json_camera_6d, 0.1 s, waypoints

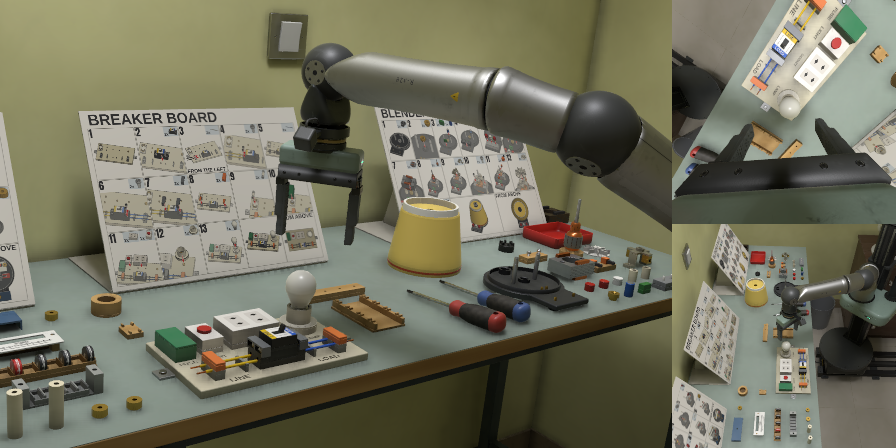R -30 9 1224, -10 96 26, -98 -14 16, 88. Camera 500, 9 -96 -27
{"arm": {"position": [-0.030, 0.009, 1.224], "rotation": [-0.192, 0.242, -0.951, -0.977, -0.143, 0.161], "gripper": 0.088}}

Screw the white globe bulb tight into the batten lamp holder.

{"arm": {"position": [-0.001, -0.046, 1.213], "rotation": [-0.184, 0.238, -0.954, -0.978, -0.140, 0.154], "gripper": 0.088}}
